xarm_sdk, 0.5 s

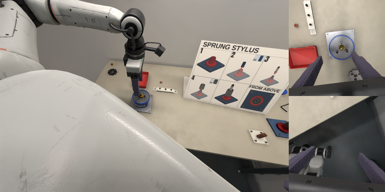R 317 -300 180, 0 0 -100, -7 -100 0, 128. L 360 283 121, 2 0 -100, -84 -54 -2, 85. Base. Head 40 54. Camera 124 46 491, 45 38 -81, 65 -76 0
right.set_servo_cartesian([317.5, -300.4, 179.8, -179.9, -0.1, -4.2])
right.set_gripper_position(850)
left.set_servo_cartesian([360.2, 283.0, 121.1, -179.1, -0.3, -57.1])
left.set_gripper_position(563)
base.move(0.0, 0.0, 0.0)
head.move(40.2, 53.8)

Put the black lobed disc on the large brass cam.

right.set_servo_cartesian([319.0, -299.5, 178.7, -180.0, -0.1, -4.1])
left.set_servo_cartesian([385.0, 435.8, 92.5, -179.7, 0.0, -57.0])
base.move(0.2, -0.1, 0.0)
head.move(40.1, 53.8)
